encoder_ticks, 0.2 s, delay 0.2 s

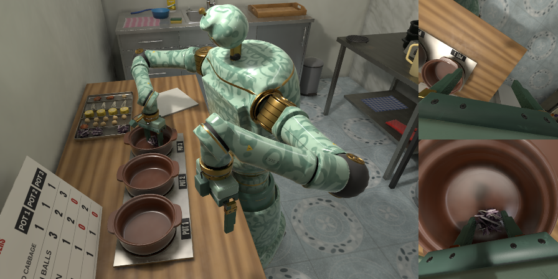R joints 96 51 -100 131 -133 98 20, 380 -187 36, 0 0 -100, 54 -84 0, 55. L joints 137 81 -101 113 159 -141 88, 400 421 253, 0 0 -100, 0 100 0, 110. Torso joints 244. Base. Camera 613 823 794, -35 -72 -60, -89 45 -1
3140,2623,906,3544,538,3160,2272,55,3602,2975,899,3333,3854,447,3050,110,244,0,0,2048

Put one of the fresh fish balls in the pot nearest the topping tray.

3155,2625,915,3553,552,3173,2269,55,3602,2975,899,3334,3854,447,3050,110,244,0,0,2048
